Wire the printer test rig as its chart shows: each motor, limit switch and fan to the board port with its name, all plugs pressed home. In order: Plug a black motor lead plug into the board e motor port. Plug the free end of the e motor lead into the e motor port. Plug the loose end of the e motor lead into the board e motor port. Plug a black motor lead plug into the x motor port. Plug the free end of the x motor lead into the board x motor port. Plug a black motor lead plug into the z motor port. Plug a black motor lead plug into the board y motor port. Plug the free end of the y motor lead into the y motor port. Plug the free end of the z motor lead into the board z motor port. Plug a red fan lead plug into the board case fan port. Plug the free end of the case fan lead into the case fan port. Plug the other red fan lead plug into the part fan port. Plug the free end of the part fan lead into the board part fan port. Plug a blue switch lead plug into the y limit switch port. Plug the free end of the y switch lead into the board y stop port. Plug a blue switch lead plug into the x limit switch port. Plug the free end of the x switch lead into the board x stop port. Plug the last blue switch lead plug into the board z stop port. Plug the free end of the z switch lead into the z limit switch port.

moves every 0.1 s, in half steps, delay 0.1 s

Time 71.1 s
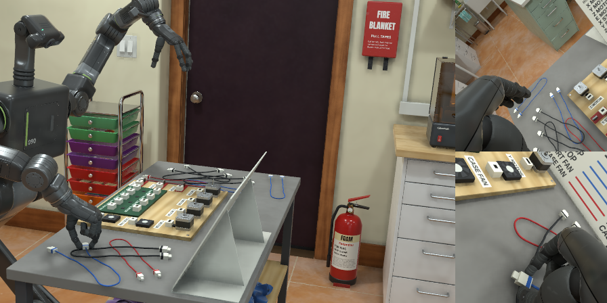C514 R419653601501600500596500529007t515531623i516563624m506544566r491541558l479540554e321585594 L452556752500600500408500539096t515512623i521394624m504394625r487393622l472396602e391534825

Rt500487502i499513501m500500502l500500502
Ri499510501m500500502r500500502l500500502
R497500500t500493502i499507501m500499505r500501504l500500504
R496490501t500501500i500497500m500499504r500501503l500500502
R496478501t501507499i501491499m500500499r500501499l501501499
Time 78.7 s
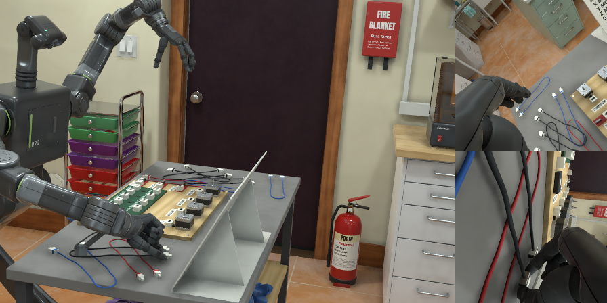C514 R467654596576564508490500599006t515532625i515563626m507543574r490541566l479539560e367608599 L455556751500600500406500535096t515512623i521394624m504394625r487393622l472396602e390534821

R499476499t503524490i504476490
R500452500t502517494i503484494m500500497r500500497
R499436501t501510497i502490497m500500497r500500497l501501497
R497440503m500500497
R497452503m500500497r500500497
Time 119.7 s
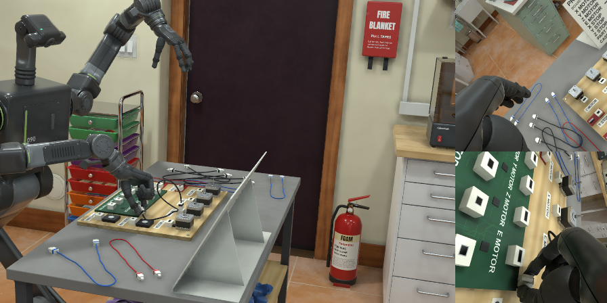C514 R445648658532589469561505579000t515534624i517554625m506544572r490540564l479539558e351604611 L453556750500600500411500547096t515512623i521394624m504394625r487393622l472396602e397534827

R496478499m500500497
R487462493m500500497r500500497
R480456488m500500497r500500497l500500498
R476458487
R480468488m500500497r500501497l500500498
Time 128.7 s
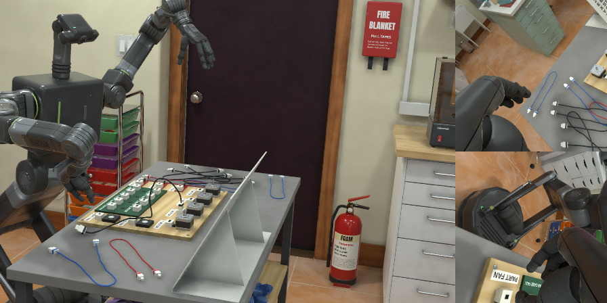C514 R408638644538587531419516556015t515526624i515568625m507544574r490540566l479539559e345592655 L470556782500600500418500557096t515512623i521394624m504394625r487393622l472396602e424534867

R511494445472440505500e583450540
R509494444475434502500e569472536
R509496446477428500500
R506500449482424495500
R506500455486424494500
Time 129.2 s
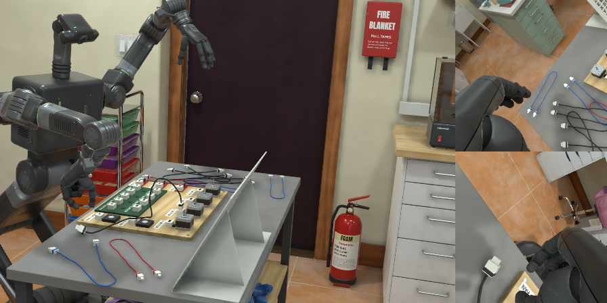C514 R410637630520594528402520501015t515526624i515568625m507544574r490540566l479539559e363581663 L470556782500600500418500557096t515512623i521394624m504394625r487393622l472396602e424534867

R506500458490422493500
R506502463494424491500
R506504469502424490500
R506506475506422489500
R505510479513424487500
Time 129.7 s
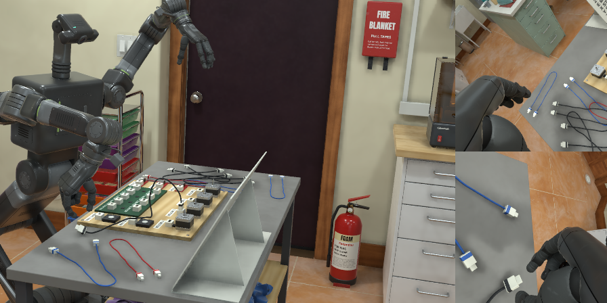C514 R411638621506594534425526440015t515526624i515568625m507544574r490540566l479539559e362578663 L470556782500600500418500557096t515512623i521394624m504394625r487393622l472396602e424534867

R503514486519430488500
R500520494524440490500
R501518501523452492500
R500516506517468495500
R498510507511482497500
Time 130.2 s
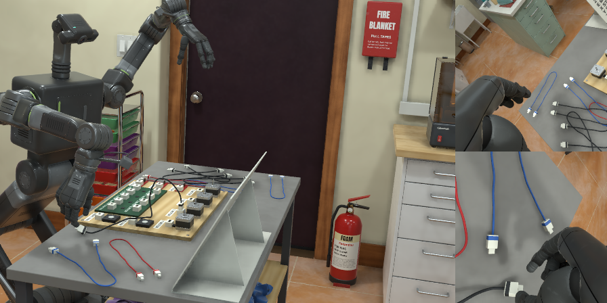C514 R412642619492587549467544417015t515526624i515568625m507544574r490540566l479539559e358581661 L470556782500600500418500557096t515512623i521394624m504394625r487393622l472396602e424534867

hold
hold
hold
R497508508
R496520515501498499500
R495532521
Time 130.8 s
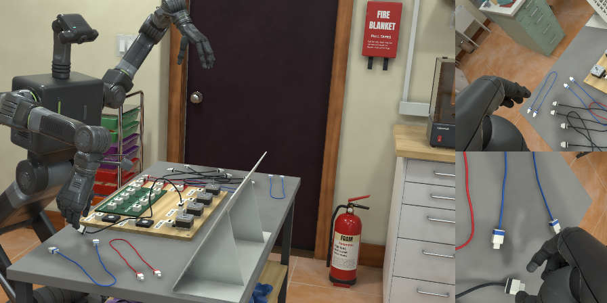C514 R412644620490585552472548417015t515526624i515568625m507544574r490540566l479539559e358583660 L470556782500600500418500557096t515512623i521394624m504394625r487393622l472396602e424534867

R497532523504496499500
R495526518
R496516513503498497500
R498506507
hold
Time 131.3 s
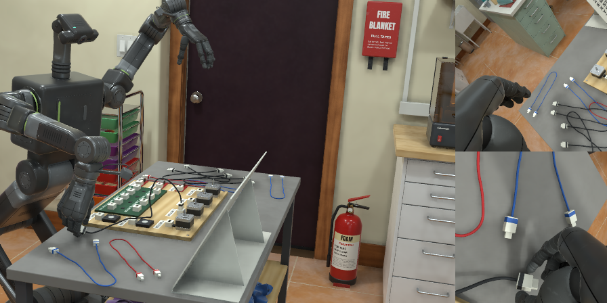C514 R411651624490584554474550417015t515526624i515567625m507544574r490540566l479539559e354584658 L470556782500600500418500557096t515512623i521394624m504394625r487393622l472396602e424534867

R499502504501500501500i500502501
Rt500504501i500498501
Ri500497501
Rt500504500i500497500
Rt500506500i500495500
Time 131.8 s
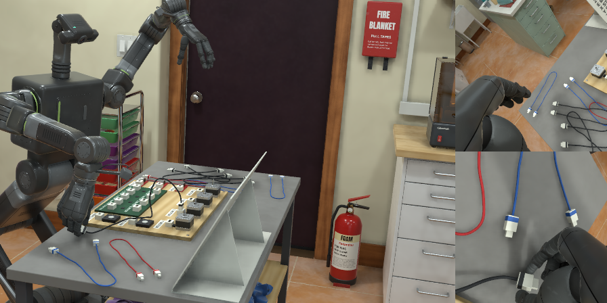C514 R411651625490584554474550417012t515527624i515565625m507544574r490540566l479539559e354585658 L470556782500600500418500557096t515512623i521394624m504394625r487393622l472396602e424534867

R499500501t500506499
Rt500502499i500500499
Rt501506498i501497498m500500498r500500498l500500499
Ri501496498m500500497r500500497l500500497
hold
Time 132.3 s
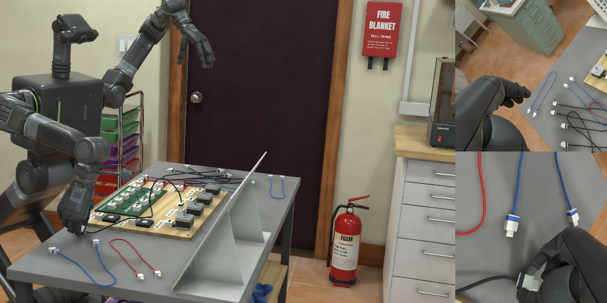C514 R411651625489583554474550418007t515530624i515562625m507544574r490540566l479539559e354585658 L470556782500600500418500557096t515512623i521394624m504394625r487393622l472396602e424534867

Rm500500497r500500497
Rm500500497r500500497l500500498
Rm500500497l500501498
Rm500500497r500501497
hold
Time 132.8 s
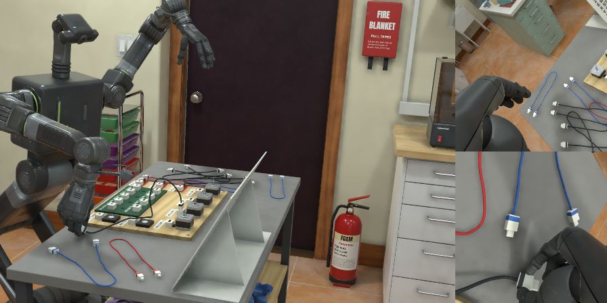C514 R411651625489583554474550418007t515531624i516561625m507544569r490540561l479540555e354585658 L470556782500600500418500557096t515512623i521394624m504394625r487393622l472396602e424534867

hold
R500498503493490504500
R500498503487478510500e511484506
R504498504480468517500
R504500504476462521500
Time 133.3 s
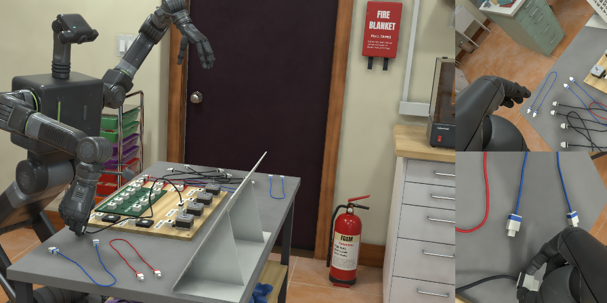C514 R411652625483585550479546414007t515531624i516561625m507544567r490541560l478540554e355584659 L470556782500600500418500557096t515512623i521394624m504394625r487393622l472396602e424534867

R503502506474458522500
R500502506474456522500e504494504
R500504506474456522500
R500504506476458521500e499506499
R501504507474458519500
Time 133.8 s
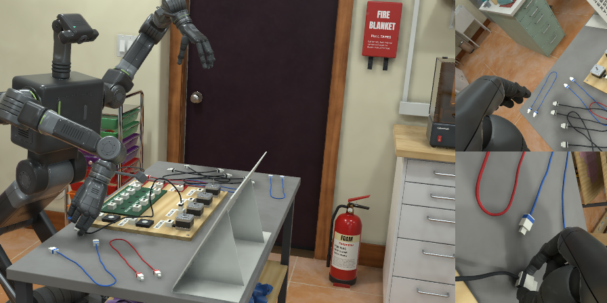C514 R410652625454587519506524403007t515531624i516561624m507544567r490541560l478540554e358581661 L470556782500600500418500557096t515512623i521394624m504394625r487393622l472396602e424533867

R498506507474458519500e497504497
R498506507474458522500e497510497
R496506507474460522500
R496506507474458522500e494506497
R496508507476460521500e492514494
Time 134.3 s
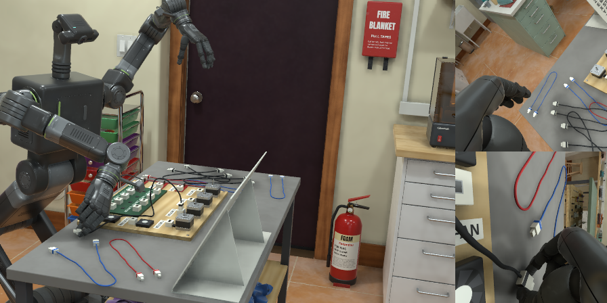C514 R410653625439578484535508407007t515531624i516561624m507544567r490541560l478540554e358582660 L470556782500600500418500557096t515512623i521394624m504394625r487393622l472396602e424534867

R494508506480466517500e490516493
R496506504486476511500
R496504501493486507500t502505499m500500499r500501499l500500499
hold
hold
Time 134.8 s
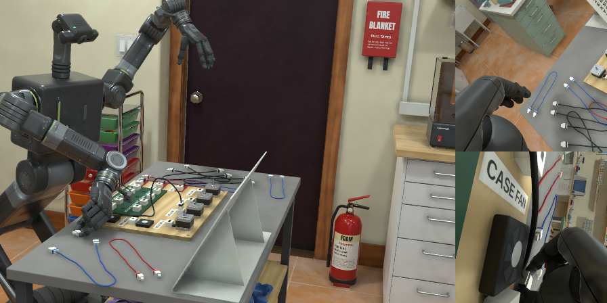C514 R410654625438563453560499420007t514531624i516562625m507544567r490541559l478540554e356584660 L470556783500600500418500557096t515512623i521394624m504394625r487393622l472396602e424534867

R499478501503502492500t503507498i501494499
R499454504505502482500t503515495i502487496
R501424510510504465500t503520493i503482493m500500499r500500499l500501499
R505412520514508451500t501512496i502488496m500501498r499501498l500501498
R515416530517512439500t500508498i501491497m500500497
